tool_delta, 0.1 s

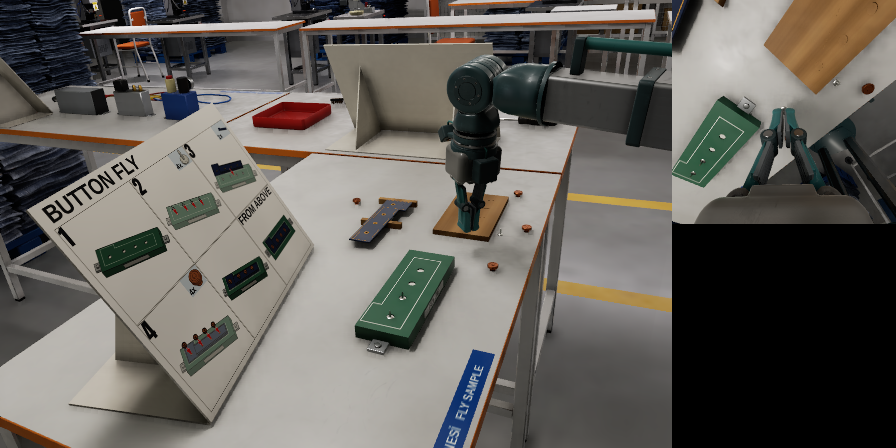R 184 409 812, -2 100 9, 96 -1 30, 1. Base. Camera 468, -4 44 90, 100 8 0

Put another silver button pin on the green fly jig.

R467444497501503500499
